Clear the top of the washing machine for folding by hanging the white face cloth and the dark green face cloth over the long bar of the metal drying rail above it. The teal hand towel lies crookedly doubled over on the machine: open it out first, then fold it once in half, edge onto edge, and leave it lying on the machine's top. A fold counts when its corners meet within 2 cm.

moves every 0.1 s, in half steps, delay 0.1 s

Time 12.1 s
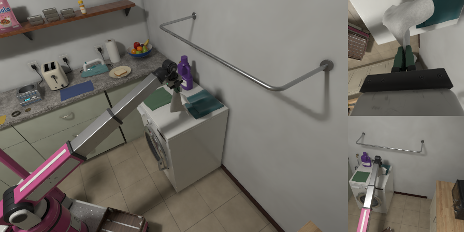C542 R491674508517598509585481549005e463636489

R502392478504498490500
R504392480504500490500
R506392480506500490500
R508390482506500490500
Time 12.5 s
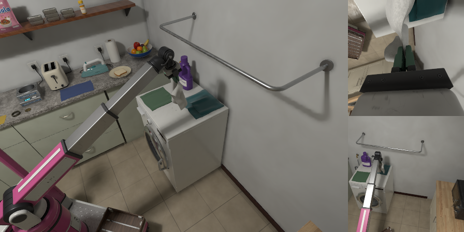C542 R491649503524596514583473548005e461611483

R510390484506500490500
R512390486506500490500
R512392486506500490500
R512392488506500490500
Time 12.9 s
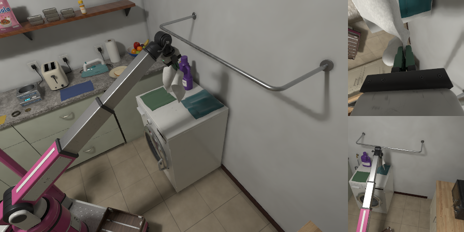C542 R493628500529594517581466547005e461596480

R520392492506500490500
R532396500504500490500
R546404515
R558416525
